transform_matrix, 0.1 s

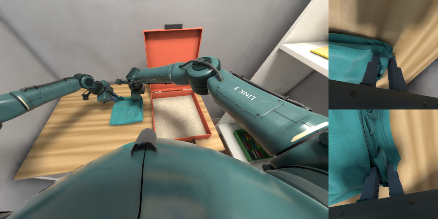R 587 99 41, 31 17 -94, 95 -6 31, 16. L 597 222 41, 31 -32 -90, 95 10 29, 18. Base. Camera 103 -10 535, 60 -8 -80, -13 -99 0
right matrix: 0.001 0.950 0.312 0.587 0.984 -0.056 0.167 0.099 0.176 0.307 -0.935 0.041; gripper: 0.016
left matrix: 0.003 0.951 0.309 0.597 0.941 0.102 -0.321 0.222 -0.337 0.292 -0.895 0.041; gripper: 0.018
base: 0.000 0.000 0.000

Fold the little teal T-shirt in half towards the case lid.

right matrix: 0.001 0.950 0.314 0.589 0.985 -0.056 0.166 0.099 0.175 0.309 -0.935 0.041; gripper: 0.028
left matrix: 0.003 0.951 0.310 0.600 0.942 0.102 -0.321 0.221 -0.337 0.293 -0.895 0.042; gripper: 0.028
